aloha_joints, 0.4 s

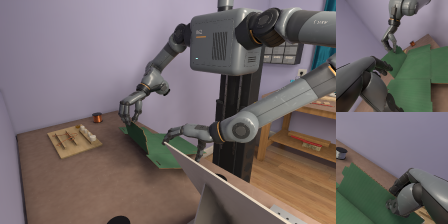R joints 11 53 -56 129 -11 -61 79, 477 -100 147, 24 15 -96, 97 5 25, 0, tips 17 39 122, 24 55 124, 6 52 124, -13 50 119. L joints 29 86 -81 127 44 14 5, 402 142 108, 20 -42 -88, -39 79 -47, 96, tips 17 13 121, 29 -106 123, 6 -107 125, -18 -107 121. Torso joints 764. Base. Camera 780 574 445, -56 -76 -34, -80 60 -2
[0.499, 1.501, -1.421, 2.215, 0.760, 0.246, 0.089, 1.00, 0.017, 0.013, 0.121, 0.029, -0.106, 0.123, 0.006, -0.107, 0.125, -0.018, -0.107, 0.121, 0.195, 0.933, -0.969, 2.257, -0.184, -1.069, 1.381, 0.00, 0.017, 0.039, 0.122, 0.024, 0.055, 0.124, 0.006, 0.052, 0.124, -0.013, 0.050, 0.119, 0.764, 0.000, 0.000, 0.000]

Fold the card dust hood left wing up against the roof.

[0.584, 1.493, -1.520, 2.156, 0.684, 0.339, 0.177, 1.00, 0.017, 0.011, 0.122, 0.029, -0.104, 0.124, 0.006, -0.104, 0.125, -0.018, -0.104, 0.121, 0.195, 0.932, -0.970, 2.257, -0.187, -1.068, 1.381, 0.00, 0.016, 0.051, 0.118, 0.023, 0.044, 0.120, 0.006, 0.046, 0.121, -0.013, 0.049, 0.119, 0.764, 0.000, 0.000, 0.000]
